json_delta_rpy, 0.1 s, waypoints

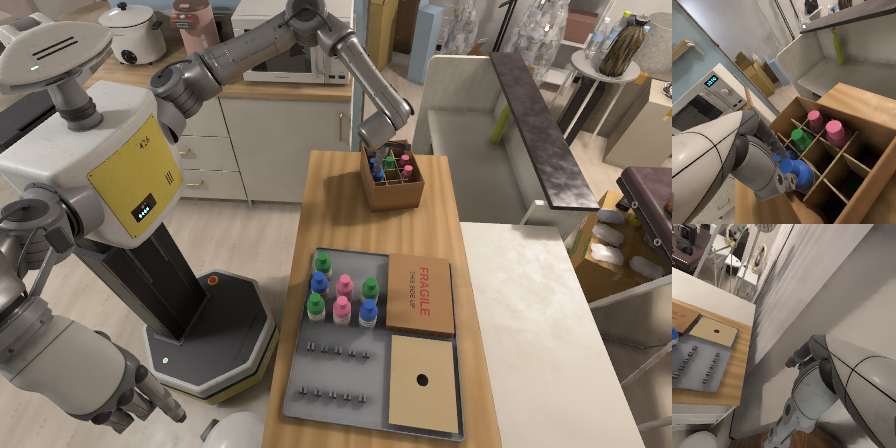R 474 -407 430, 0 0 -100, 98 -20 0, 71, tips 9 -10 133, 17 108 136, 6 47 81, -11 43 72. L 608 403 135, 0 1 -100, 13 -99 -1, 10, tips 15 -31 134, 18 -67 136, 7 -48 68, -11 -46 61. Base. Camera 737 -447 900, -19 59 -78, 95 30 0

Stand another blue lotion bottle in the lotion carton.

{"right": {"position": {"x": -0.1, "y": -0.2, "z": -0.3}, "rotation": {"roll": -0.1, "pitch": 0.1, "yaw": 0.5}, "thumb": {"thumb_x": 0.0, "thumb_y": 0.3, "thumb_z": 0.1}, "index": {"index_x": 0.5, "index_y": 4.6, "index_z": -1.3}, "middle": {"middle_x": -0.3, "middle_y": 0.1, "middle_z": 0.8}, "ring": {"ring_x": 0.2, "ring_y": -0.9, "ring_z": 0.9}}, "left": {"position": {"x": 0.0, "y": 0.0, "z": -22.0}, "rotation": {"roll": -0.3, "pitch": -0.2, "yaw": 0.1}, "grip": 0.00, "thumb": {"thumb_x": 0.5, "thumb_y": -11.5, "thumb_z": -3.0}, "index": {"index_x": 1.0, "index_y": 10.9, "index_z": -3.5}, "middle": {"middle_x": -0.1, "middle_y": 0.5, "middle_z": 0.8}, "ring": {"ring_x": 0.0, "ring_y": 0.7, "ring_z": 0.4}}, "base": {"forward": 0.0, "left": -0.1, "turn_left": 0.0}}
